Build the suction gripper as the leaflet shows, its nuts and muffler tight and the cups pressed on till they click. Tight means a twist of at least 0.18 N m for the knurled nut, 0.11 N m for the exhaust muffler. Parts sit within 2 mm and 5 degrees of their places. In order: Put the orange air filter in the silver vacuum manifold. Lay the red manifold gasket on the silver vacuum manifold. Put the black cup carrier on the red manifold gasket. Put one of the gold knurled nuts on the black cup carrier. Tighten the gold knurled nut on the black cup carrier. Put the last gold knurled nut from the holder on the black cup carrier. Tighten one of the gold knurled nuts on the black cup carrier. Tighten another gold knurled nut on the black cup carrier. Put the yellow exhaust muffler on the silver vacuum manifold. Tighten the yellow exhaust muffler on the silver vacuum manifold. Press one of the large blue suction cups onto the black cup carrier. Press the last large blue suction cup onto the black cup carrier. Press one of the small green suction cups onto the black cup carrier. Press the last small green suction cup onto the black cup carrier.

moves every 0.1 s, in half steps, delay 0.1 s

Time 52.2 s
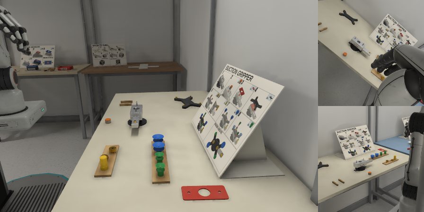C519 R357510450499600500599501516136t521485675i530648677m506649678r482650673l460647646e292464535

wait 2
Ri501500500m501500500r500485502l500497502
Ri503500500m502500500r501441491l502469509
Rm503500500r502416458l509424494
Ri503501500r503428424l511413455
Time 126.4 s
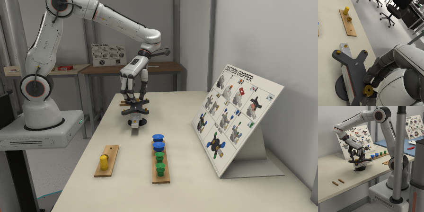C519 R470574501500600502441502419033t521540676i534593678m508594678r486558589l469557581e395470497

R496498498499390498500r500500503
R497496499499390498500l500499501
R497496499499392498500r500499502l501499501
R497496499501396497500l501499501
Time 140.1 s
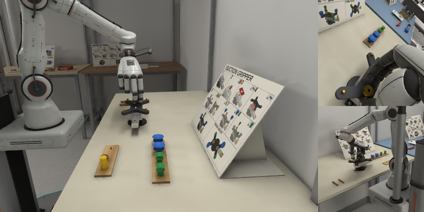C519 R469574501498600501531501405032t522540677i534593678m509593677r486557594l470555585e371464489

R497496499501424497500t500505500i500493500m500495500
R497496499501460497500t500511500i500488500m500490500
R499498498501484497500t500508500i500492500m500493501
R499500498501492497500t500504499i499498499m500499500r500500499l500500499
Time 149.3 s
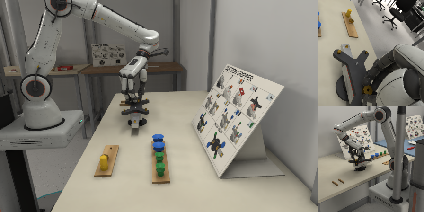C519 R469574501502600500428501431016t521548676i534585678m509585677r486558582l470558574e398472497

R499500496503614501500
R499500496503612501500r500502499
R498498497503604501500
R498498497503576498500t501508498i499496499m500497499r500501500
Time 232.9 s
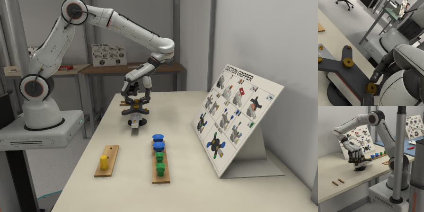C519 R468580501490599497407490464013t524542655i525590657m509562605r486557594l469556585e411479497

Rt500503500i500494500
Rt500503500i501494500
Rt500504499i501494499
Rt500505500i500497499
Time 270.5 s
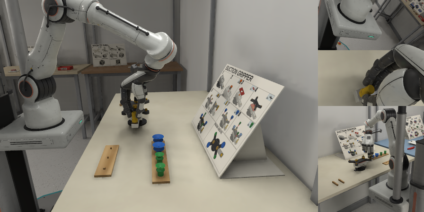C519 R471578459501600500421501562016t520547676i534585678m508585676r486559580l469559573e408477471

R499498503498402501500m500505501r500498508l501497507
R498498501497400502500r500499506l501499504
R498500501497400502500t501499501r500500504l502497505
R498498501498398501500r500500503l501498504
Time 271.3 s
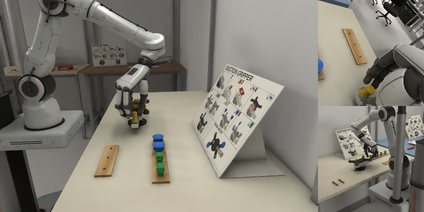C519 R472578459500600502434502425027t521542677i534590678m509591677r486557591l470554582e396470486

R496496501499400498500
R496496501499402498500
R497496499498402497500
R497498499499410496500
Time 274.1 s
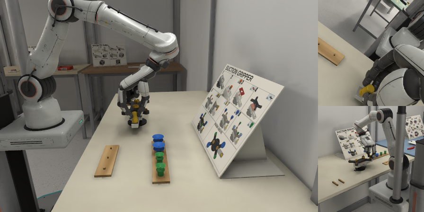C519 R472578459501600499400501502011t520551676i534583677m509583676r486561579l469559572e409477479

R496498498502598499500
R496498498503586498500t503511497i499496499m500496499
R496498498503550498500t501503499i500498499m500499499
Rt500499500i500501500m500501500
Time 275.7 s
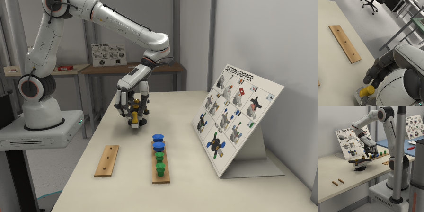C519 R472578459501600502421502439026t521543676i534590678m509591678r486557592l469556583e400471485

R498496501497398499500r500500501
R497496499499400498500
R497496499499402498500
R496498501499402498500
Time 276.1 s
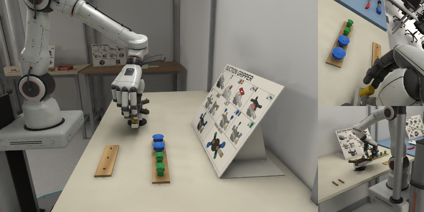C519 R472578459499600502486502401027t521543676i534590678m509591678r486557594l470555584e380465486

R496498501501410497500
R497498499499418496500t500502500i500497500m500498500
R497496499499448496500t500507500i500491500m500492500
R497496499501480497500t500511500i500489500m500489500
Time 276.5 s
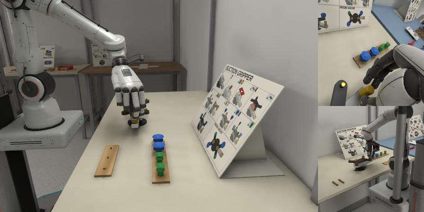C519 R471578460498600501553502415026t521543676i534590678m509591678r486557594l470555584e359464485

R500498500501492497500t501503499i499498499m500499499r500500499
R500500500501500497500t501508497i499497498m500499498r500500496l501501497
R500500500500534500500t502514495i498495497m500498497l501501496
R502500499500570500500t502515496m500495498r500500496
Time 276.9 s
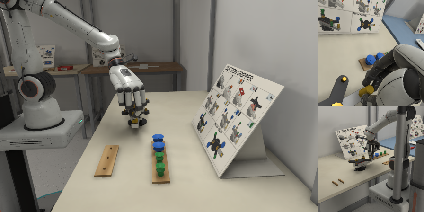C519 R471578460499600501561501421015t521548676i534584678m509585677r486557593l470555584e356464485

R503498498500590500500t502513496i499494498r500500496l501501496
R503498498500598500500t503513496i499494498r500500496
R503500498499602503500r500501496l501501497
R502500496499608503500r500501496l500501497
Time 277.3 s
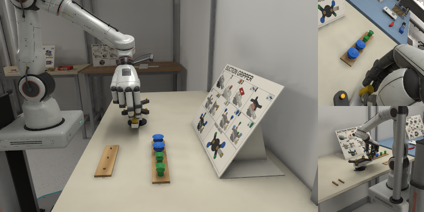C519 R471578460501600501504501400012t520549676i534583677m509582676r486557587l470557579e373464486

R502500496501606502500r500501496l500501497
R502500496501606502500r499501496l500501497
R501500494502606503500m500497499r499501496l500501497
R499500496504608502500
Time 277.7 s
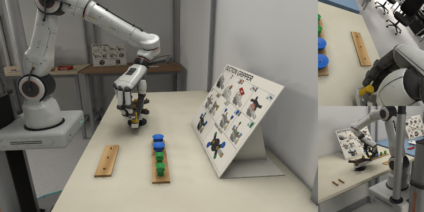C519 R472578460502600500430501428011t520550676i534583677m509582676r486558583l470558575e396470486

R499500496503608501500r500502498l500501498
R499500496503606501500
R498500497503604501500
R498500497502604499500
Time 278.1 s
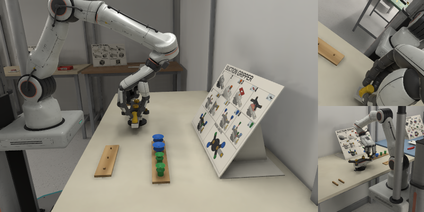C519 R472578459501600500400501502011t520550675i534583677m509582676r486560580l469559572e409477478

R498500497502600499500
R498498497503588498500t503510498i499495499
R496498498503552498500t501503500i500498500m500499500
R496498498503512498500t500499500i500501500m500501500
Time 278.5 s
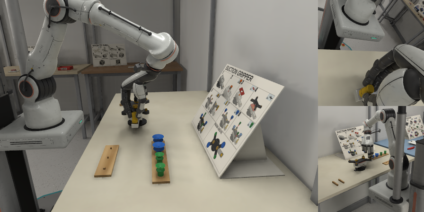C519 R471578459500600499427501569011t520550675i534583677m509582676r486560580l469560572e408477471

R497500499502496499500t500499500
R497500499501494497500t500498500i500502500m500502500
Rt500498500i500503500m500503500
R497498499500498500500t501497500i500503500m500504500
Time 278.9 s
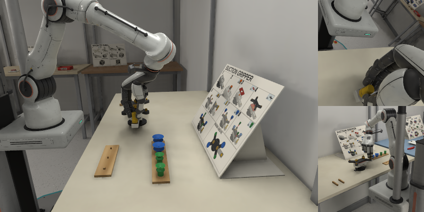C519 R471578459501600500430501571015t519548676i534585678m509584676r486560580l469560572e407477470

hold
Rt501498500i500502500r500499502l500499502
R498498501500494500500t501498500i500502500m500502501r500496505l501496504
R498498501500462500500t501497500i500503500r500498508l500498506
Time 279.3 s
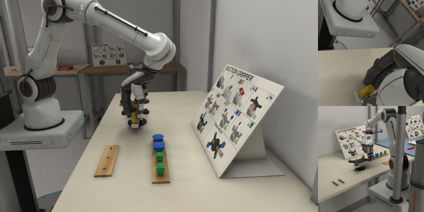C519 R471578459501600500429501571021t520545676i534588678m509587676r486560580l469559572e407477470

R498500501500428500500t501498501m500502502r500499505l502497506
R499500503500410500500m500502501r500500503l501499508
R498500501498402501500r500500503
R498498501497398499500
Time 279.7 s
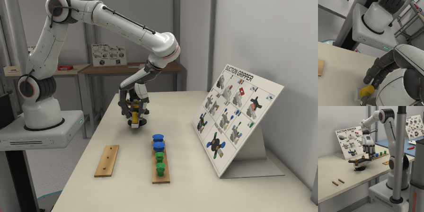C519 R471578459502600501405501532026t521543677i534590678m509590678r486557587l470555580e410477475

R498498501497396499500t500499500r500500503l500500502
R498498501497398502500r500500503
R498498501497398502500r500500503
R498498501497398499500r500500503
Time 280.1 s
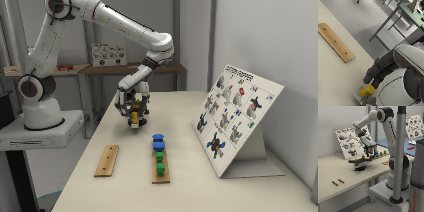C519 R472578459501600502410502456027t521542677i534591678m509591678r486557591l469555585e404473483

R496496501497396499500
R496496501497396499500
R497496499499398498500
R497498499499402498500
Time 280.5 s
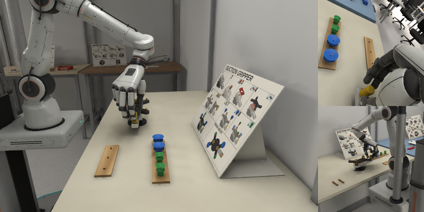C519 R472578459499600501468501405027t521542677i534591678m509591678r486557594l470555585e386467487

R496498501499404498500
R496498501501408497500
R497496499501418497500t500504500i500498501m500498501
R497496499499450496500t500509500i500493501m500492501
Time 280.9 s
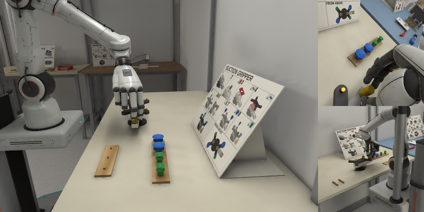C519 R472578460498600501540502408027t521542677i534591678m509591678r486557594l470555585e364464485

R497498499499478496500t500511500i500489500m500489500
R499500498501492497500t501507498i499496498m500496498r500500499l501500499
R499498498502500499500t502514495i498495497m500496496r500500496l501501497
R500500500500534500500t503523491i498493496m500493495l501501496
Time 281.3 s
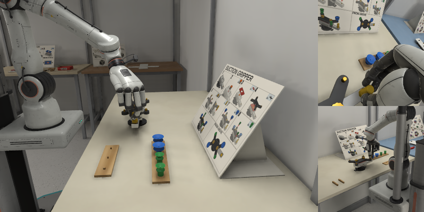C519 R471578460499600500562501421013t521548677i534583678m509582678r486557594l470555585e356464485

R502500499500570500500t502523492i498491497r500500496l501501496
R503498498500590500500t502522492i498490497r500500496l501501496
R503498498500600500500r500500496
R503498498499604503500r499501496l500501497
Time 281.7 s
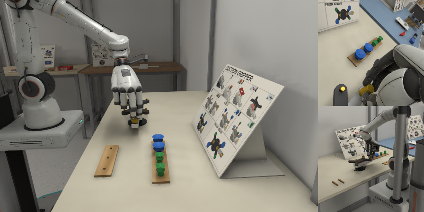C519 R471578460500600501523501403011t521550676i533583677m509582676r486557588l470556580e367464485

R502498496499604503500r499501496l500501497
R502498496501606502500
R501498494501608502500r500501496l500501497
R501498494501606502500
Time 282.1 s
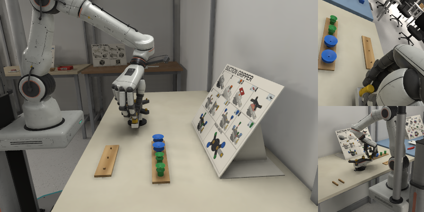C519 R472578460501600501446501416010t520551676i533583677m509582676r486558584l470558576e391468486

R499498496501608502500r500501497l500501497
R498498494503608501500t504522492r500502498
R497498495503608501500
R497498495502606499500
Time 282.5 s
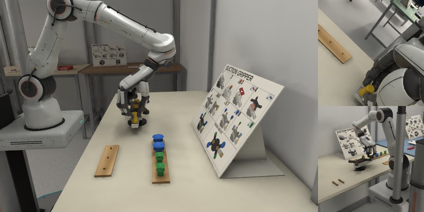C519 R472578459501600500402501482010t520551676i533583677m509582676r486559580l469559573e408476481

R498498497502602499500r499502499
R495498496503598498500
R496498498503586498500t503517495i499493498m499495498r500501500
R496498498502552499500t501506498i500498499m500498499r500499500
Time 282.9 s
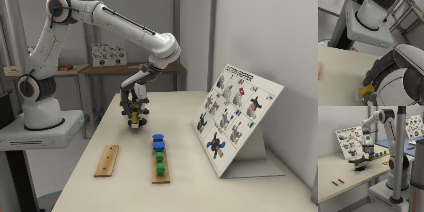C519 R471578459500600499422501563010t520551676i533583677m509582676r486561579l469559572e408477471

R496498498502514499500t500499500i500501500m500501500
R497498499501496497500t500499500m501501500r500499500
R497498499501486497500t501498500i500502500m500502500
R497498499502458499500t501498500i500502500m500503500
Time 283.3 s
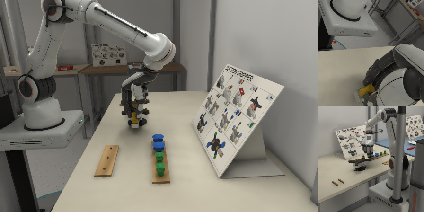C519 R471578459501600499430501571014t519549676i534584677m509584676r486560580l469559572e407477470

R498498501500426500500t501496500i500504500m500504500
R499498503498408501500t500497500i500503500m500504500
R499500503498402501500
R498500501498398501500t500498500i500501500r500500505l501498505
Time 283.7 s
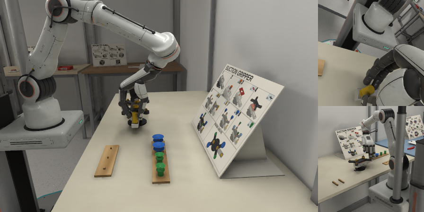C519 R471578459502600501405502532021t520546676i534588677m509588676r486560580l469559572e410477475

R498498501498398501500t501498500i500502500m500501501r500498505
R497498502497400502500m500501501r500498510l501497508
R498498501496398501500t501498501i500502501m500501501
R498498501497396499500r500499506l500500504
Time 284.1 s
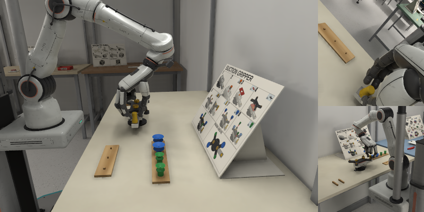C519 R471578459501600502410502456025t521543676i534590677m509590677r486558586l469557578e404473483

R497496502499398498500l500500502
R497496502499398498500r500500503l500500503
R496496501497398499500
R497498499499402498500l501500502
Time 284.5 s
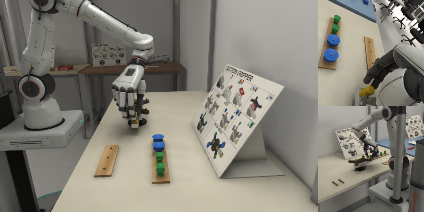C519 R472578459499600502477502403027t521542677i534591678m509590677r486557593l469556583e380465486

R498498501501406497500
R497498502501408497500
R496496501499420496500t500504500i500497500m500498501
R497496499499448496500t500510500i500491500m500492501
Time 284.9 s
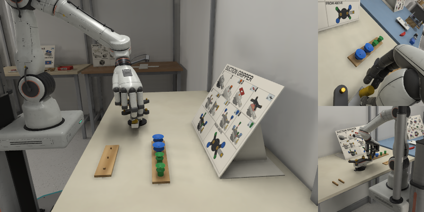C519 R472578460498600501540502408027t521542677i534591678m509590677r486558593l470556584e364464485

R497498499501478497500t500503500i500497500m500499500
R500500500501492497500t501508498i499495499m500496498r500500499l500500499
R499500498499494498500t502515495i499494498m500495497r500500496l500500496
R499500498t503524491i498489496m499489495l501500496
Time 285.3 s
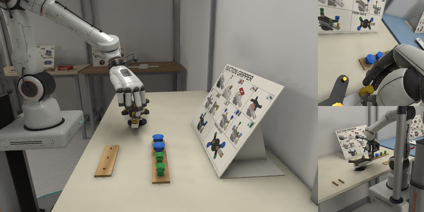C519 R471578460499600501562501421017t521547677i533585678m509586678r486558593l470556584e356464485

Rt502524492r500500496l501501496
Ri498489496m500492497r499500496l501501496
Rr499500496
R501498497502506499500m500494498r500501496l500501497
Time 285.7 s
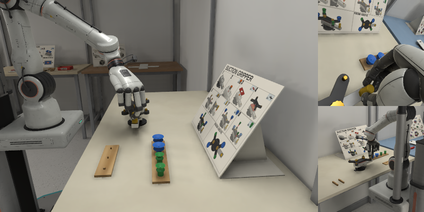C519 R471578460499600500563501422010t521551676i533583677m508581676r486558588l470557579e355464485

R502498499502538499500r500501496l500501497
R503498498500572500500r500501496l500501497
R503498498498590501500
R503498498499598503500r500501497l500501497
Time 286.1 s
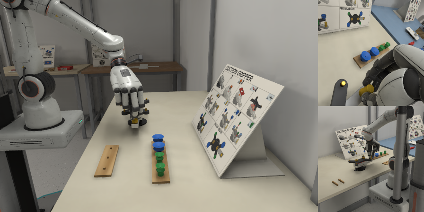C519 R471578460500600501539501408010t521551676i533583677m508581676r486558583l470558575e362464485

R502498496501602502500
R502498496501606502500
R502498496501608502500r499502499
R501498494501608502500
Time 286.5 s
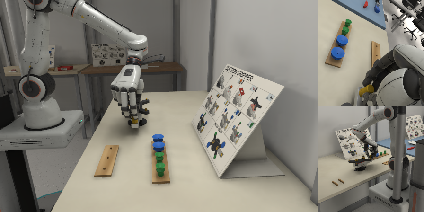C519 R472578460501600501464501407010t520551676i533583677m508581676r486559580l469559572e386467487

R501498494501608502500
R499498496501608502500
R499498496501606502500
R497498495503608501500t505522492m500493497r500501499l500501500
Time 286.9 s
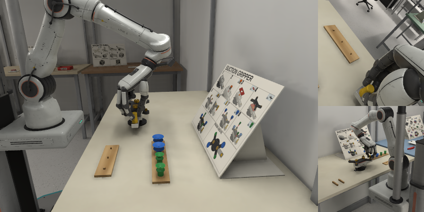C519 R472578459501600500408501462010t519551676i533583677m508582676r486560580l469559572e405474483

R497498495503606501500
R498498497502604499500
R496498498502600499500
R496498498503588498500
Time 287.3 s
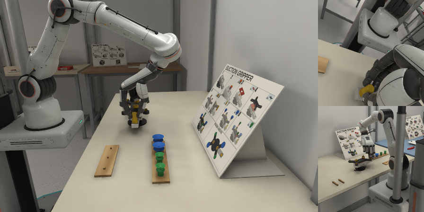C519 R472578459500600499409501541010t520551676i533583677m508582676r486561579l468560572e410478474

R496496498503554498500
hold
hold
hold
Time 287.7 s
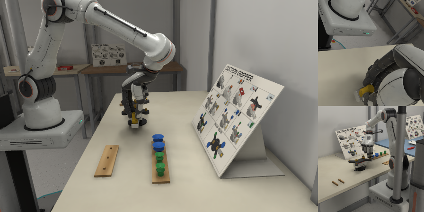C519 R471578459500600499433501574010t520551676i533583677m508582676r486561579l468560572e407477470

R497498499500498500500t503511496i499495498m500496498
R497498499500496500500t499500500i500499500m500499500
R497498499500494500500t500499500i500501500m500501500
R497498499500486500500t500499500i500502500m500502500
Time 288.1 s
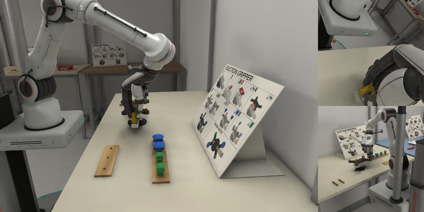C519 R471578459501600500432501573011t520550676i534584677m508582676r486561579l468560572e407477470

R497498499500456500500t500499500i500502500m500503500
R498498501500422500500t500498500i500503500m500503500
R499498503500402500500t501494500i500505500m500506500r500498505l501498504
R499500503498394501500m501507501l500499505
